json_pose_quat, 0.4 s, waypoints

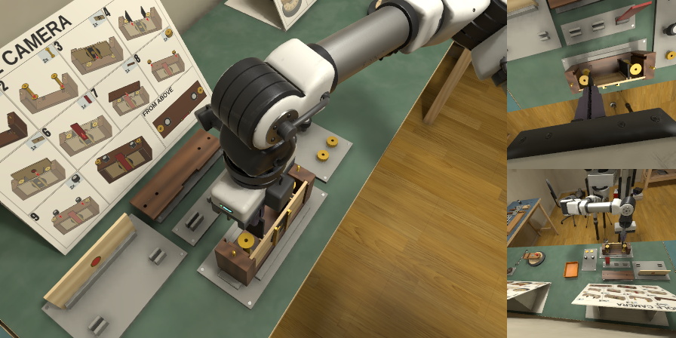R 573 274 142, 0 0 -100, 34 -94 0, 3. Camera 381 416 636, 43 -31 -85, -58 -81 1
{"arm": {"position": [0.573, 0.274, 0.142], "rotation": [0.002, -0.985, -0.174, 0.001], "gripper": 0.003}}

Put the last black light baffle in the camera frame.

{"arm": {"position": [0.573, 0.274, 0.116], "gripper": 0.000}}
